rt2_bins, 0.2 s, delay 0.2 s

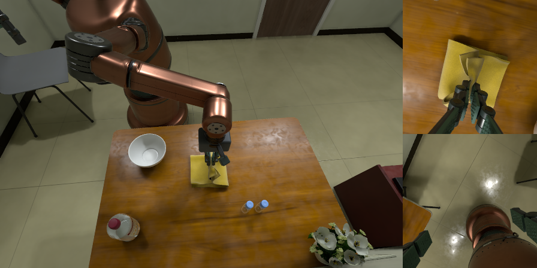R 504 81 391, 0 0 -100, 0 -100 0, 138. L 324 786 92, 0 0 -100, 67 -75 0, 5. Camera 586 941 739, -43 -33 -84, -63 77 1

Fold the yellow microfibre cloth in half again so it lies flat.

0 128 128 128 128 128 128 0 139 117 119 128 128 128 255
